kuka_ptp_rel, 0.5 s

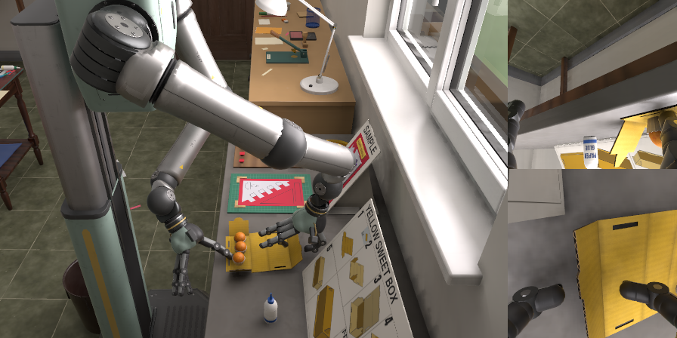R joints 58 4 -105 48 -69 -1 -45, 429 -66 30, -31 -1 -95, -95 -2 31, 47, tips 0 -34 129, 23 101 131, 0 31 131, -23 101 131. L joints 28 0 -143 80 52 -59 -39, 188 -122 5, 53 -42 -74, 71 69 12, 126, tips 0 76 145, 23 -103 129, 0 -74 147, -23 -103 129. Torso joints 880. Base. Camera 294 -985 963, 2 81 -58, 100 -3 -1

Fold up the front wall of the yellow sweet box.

R: PTP_REL {A1 -0.25, A2 -0.37, A3 -0.20, A4 -0.76, A5 0.26, A6 0.16, A7 -0.31}
R: GRIP(43.8)
R: SET_thumb({thumb_x 0.0, thumb_y 2.7, thumb_z -0.1})
R: SET_middle({middle_x 0.0, middle_y -3.8, middle_z 0.2})
L: GRIP(117.8)
